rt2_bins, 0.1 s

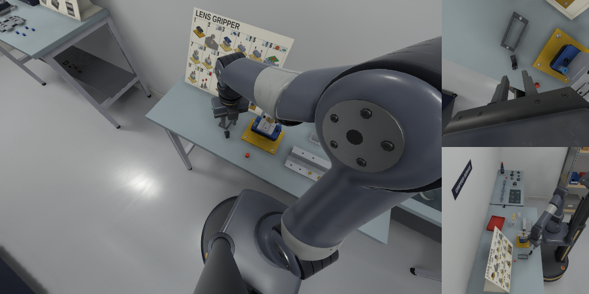R 306 333 109, 0 -1 -100, 70 -72 1, 30. Base. Head 30 64. Camera -6 186 611, 38 22 -90, 50 -87 0

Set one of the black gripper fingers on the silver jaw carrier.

0 128 128 125 128 128 128 185 128 128 128 128 128
